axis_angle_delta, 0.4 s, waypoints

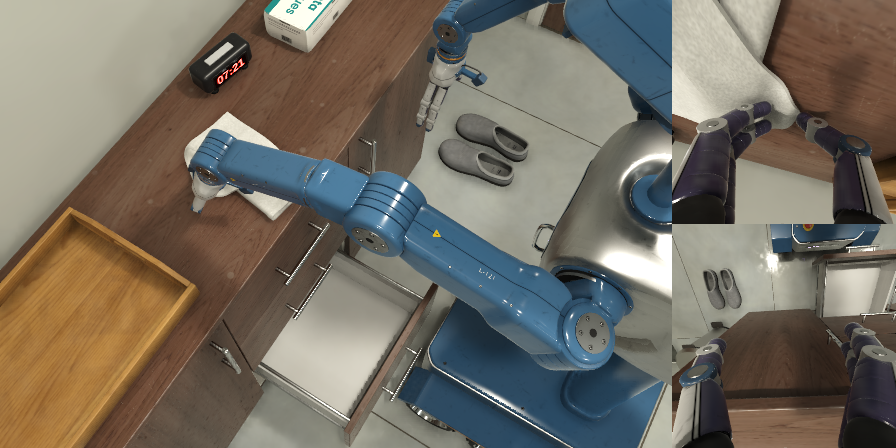R 502 -210 803, 0 -1 -100, 1 100 -1, 126, tips 0 -75 146, 12 74 147, -12 74 147. L 794 243 821, 39 -6 -92, -21 97 -15, 27, tips 0 22 146, 12 -22 147, -12 -21 147. Camera 213 629 1955, 25 -36 -90, -85 -53 -2

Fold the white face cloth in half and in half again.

right position: 0.0 0.0 -0.1; rotation: -0.41 0.90 -0.18 0.1; index: 0.0 0.0 0.0; middle: 0.0 0.0 0.0
left position: 0.1 -0.5 -0.3; rotation: -0.67 0.13 0.73 4.0; gripper: 1.2; thumb: 0.0 -0.8 0.0; index: 0.0 0.8 0.0; middle: 0.0 0.8 0.0
